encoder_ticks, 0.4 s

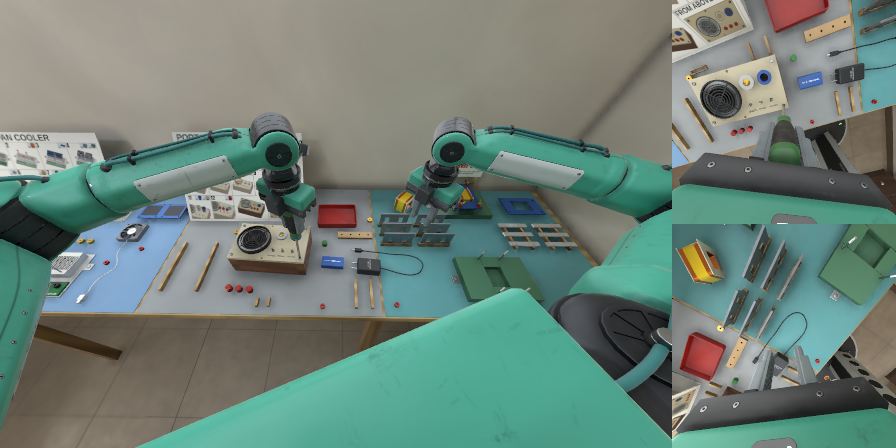R joints 78 79 -74 128 90 -94 -61, 424 -373 188, 0 0 -100, -94 -34 0, 30. L joints 89 12 -82 104 90 -97 42, 482 -53 221, 2 0 -100, -76 -65 -1, 29. Torso joints 628. Base. Head -20 49. Camera 127 -29 614, 62 -23 -75, -34 -94 0
2931,2944,1202,3508,3077,976,1359,30,3063,2190,1109,3231,3070,943,2523,29,628,0,0,2048,1819,2602

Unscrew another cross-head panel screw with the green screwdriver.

2932,2944,1203,3508,3079,974,1358,30,3068,2189,1100,3228,3074,949,3161,0,627,0,0,2048,1818,2602
